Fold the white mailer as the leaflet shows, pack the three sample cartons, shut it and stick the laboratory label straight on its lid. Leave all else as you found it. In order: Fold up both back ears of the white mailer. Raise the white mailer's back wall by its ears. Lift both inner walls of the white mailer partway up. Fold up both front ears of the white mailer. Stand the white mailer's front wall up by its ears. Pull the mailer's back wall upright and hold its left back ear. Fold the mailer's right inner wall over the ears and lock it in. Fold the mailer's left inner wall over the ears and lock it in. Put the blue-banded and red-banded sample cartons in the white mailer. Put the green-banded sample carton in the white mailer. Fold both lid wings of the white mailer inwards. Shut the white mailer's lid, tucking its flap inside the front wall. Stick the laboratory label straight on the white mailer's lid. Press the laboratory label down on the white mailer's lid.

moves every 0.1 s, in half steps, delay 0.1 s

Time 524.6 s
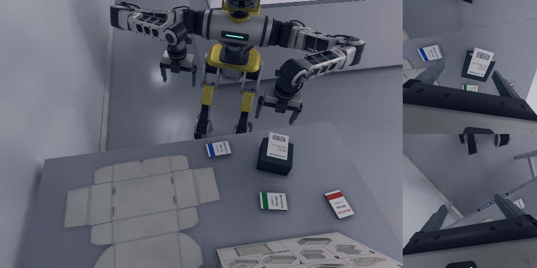C555 R486672438500600500597500478110e430628483 L572670389500600500598500478110e632626428

hold
B500500496
B501500487
B502500474
L497500500 B503500462
R499500502 L497500500 B504500451
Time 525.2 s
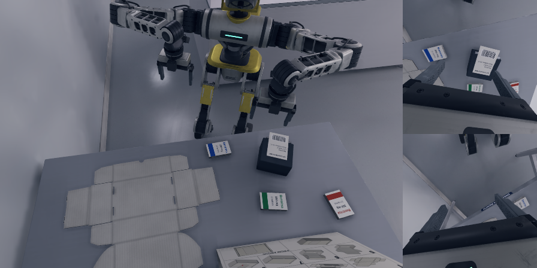C555 R480672442500600500596500471110e428628491 L563670387500600500596500471110e625626421

R499500502 B505500441
L498500499 B505500434
B505499429
R499500502 L499500502 B505499426
B506500426
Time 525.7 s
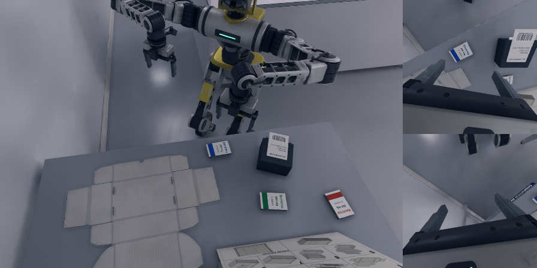C555 R462672460500600500585500447110e425628520 L528670385500600500585500448110e597626403

B506500428
B505500432
B505499438
B504500446
L501500498 B503500456
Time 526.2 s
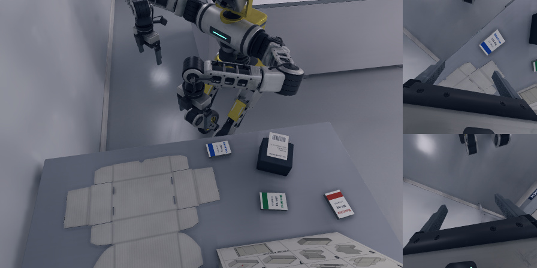C555 R450672480500600500569500428110e429628548 L496670392500600500569500428110e567626392

R501500498 B502500468
R501500498 B502500481
L501500498
B506500499
R501500498 B516500500
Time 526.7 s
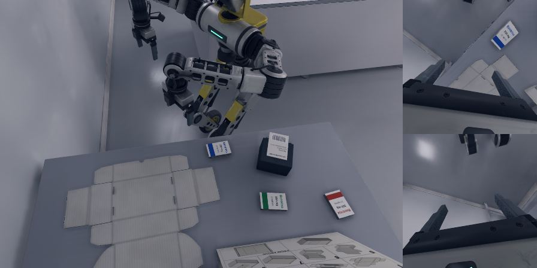C555 R448671486500600500564500424110e430628555 L488670394500600500565500424110e558626390

L498502499 B528500500
B539500500
R498500499 B547500500
B554500500
B559500501
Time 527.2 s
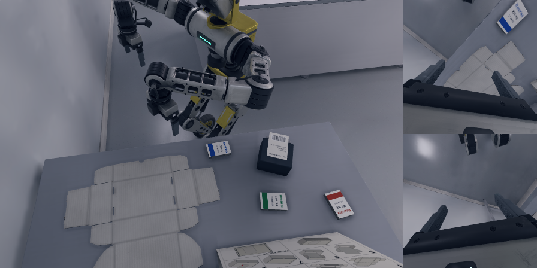C555 R428671469500600500564500424110e414628540 L468670378500600500565500424110e542626375

B563500501
B565500500
B565500500
B564500500
B560500500
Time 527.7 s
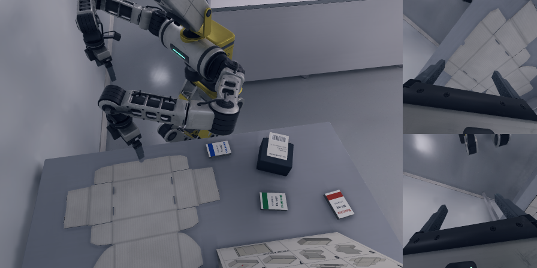C555 R403672448500600500565500424110e386628517 L444670357500600500565500424110e515626352

B554500500
B547500500
B538500500
B529500501
B518500501
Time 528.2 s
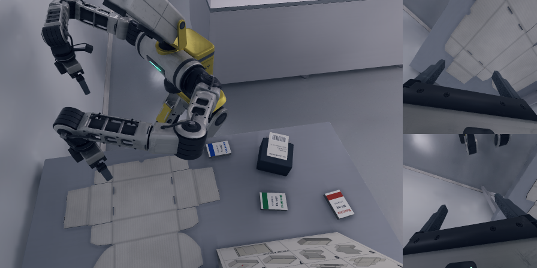C555 R384672431500600500565500424110e368628501 L425670340500600500565500424110e496626337

B508500500
B501500504
B500500514
B501500525
R500500497 B503500535
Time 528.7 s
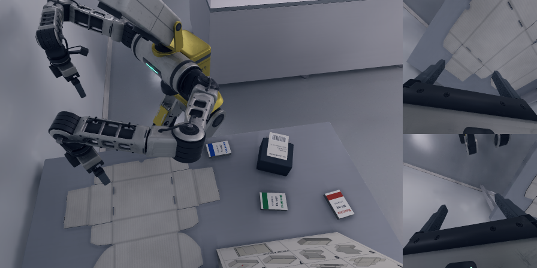C555 R385672425500600500569500427110e364628495 L430670337500600500569500427110e500626336

L501500498 B504500544
B504500553
B504500560
R501500498 L503500500 B505500567
B505500572
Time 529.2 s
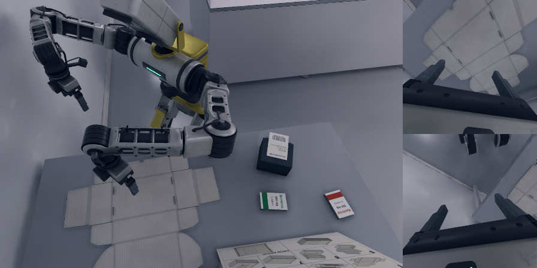C555 R391671405500600500582500442110e357628468 L453670328500600500582500442110e523626341

B505501575
B505501577
B505500578
B505500577
B505500575
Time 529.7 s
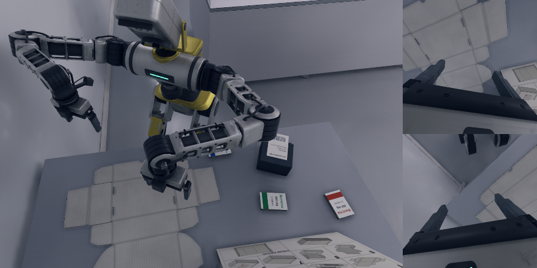C555 R408672379500600500595500469110e357628429 L490670323500600500595500469110e553626356

B505500571
B504500566
B504501559
B504501552
B503500543
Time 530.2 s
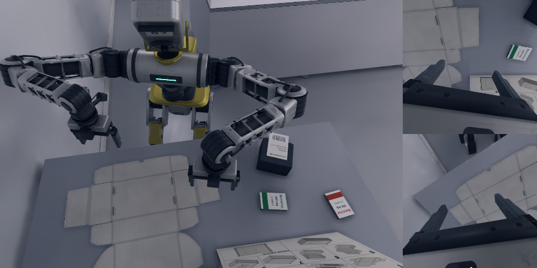C555 R427672361500600500600500492110e366628398 L520670327500600500600500493110e573626374

R499500502 L498500499 B502500533
B501500523
L497500500 B501500513
R497500500 L497500500
hold
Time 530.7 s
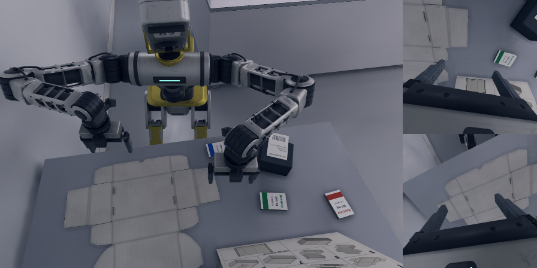C555 R433672357500600500600500500110e369628389 L529670329500600500600500500110e578626381

hold
hold
hold
R491520467500496500495 L478522492500496500495
R483538432500494497490 L455542486500492503489
R479546418500492497500 L446552481500492503500
